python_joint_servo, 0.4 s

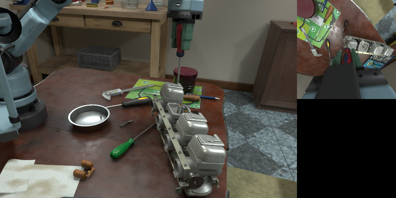R joints 24 46 71 -7 93 -27, 454 -228 251, -9 -10 -99, 6 -99 9, 32. Camera 26 -741 424, 47 74 -48, 85 -52 3
arm.servo_j([0.412, 0.810, 1.244, -0.127, 1.618, -0.469])
arm.gripper.move(0.032)

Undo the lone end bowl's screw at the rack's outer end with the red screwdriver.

arm.servo_j([0.406, 0.852, 1.220, -0.150, 1.645, -1.432])
arm.gripper.move(0.022)
